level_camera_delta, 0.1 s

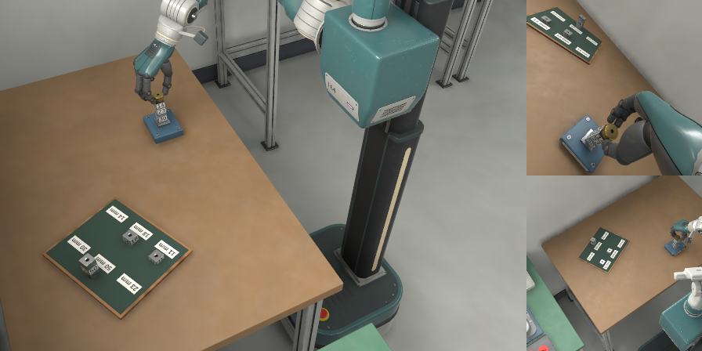R -258 857 1084, -1 100 -1, -72 -1 -70, 27, tips 15 25 124, 24 68 125, 6 67 125, -10 40 66, -21 39 60. Base. Camera 975, 1 73 68, 100 -1 0

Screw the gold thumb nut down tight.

R500501499500509500493t500503500i500495500m500495500r500500500l500500499
